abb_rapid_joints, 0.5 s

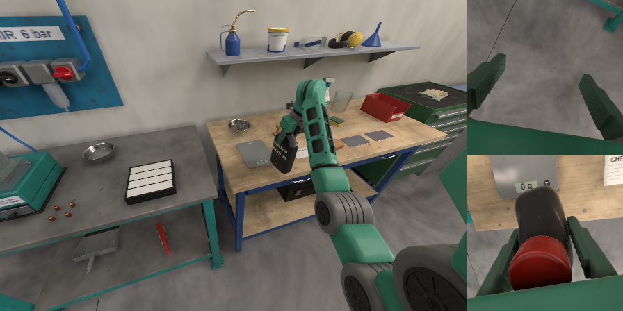R joints 63 14 66 43 132 141 -75, 295 -756 1097, 21 -16 -96, -64 -77 -1, 57. L joints -42 -52 56 89 138 82 -13, 344 25 816, 50 -5 -87, -50 -83 -25, 104. Torso joints 319. Base. Head -65 40. Camera 235 -77 1552, 32 -70 -64, -91 -42 0
T_ROB_R: MoveAbsJ [63.0,14.3,65.9,43.4,131.8,141.3,-74.8], vmax, fine, tool0;
T_ROB_R: g_MoveTo 57.4;
T_ROB_L: MoveAbsJ [-41.8,-51.8,55.8,89.0,138.0,81.7,-13.4], vmax, fine, tool0;
T_ROB_L: g_MoveTo 104.0;
Set_torso [319.0];
Set_base [0.0,0.0,0.0];
Set_head [-65.4,40.0];

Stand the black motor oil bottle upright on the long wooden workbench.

T_ROB_R: MoveAbsJ [69.1,42.0,42.7,30.7,141.1,126.4,-64.9], vmax, fine, tool0;
T_ROB_R: g_MoveTo 47.5;
T_ROB_L: MoveAbsJ [-41.9,-51.5,55.8,88.8,137.9,81.8,-13.3], vmax, fine, tool0;
Set_base [0.2,0.0,0.0];
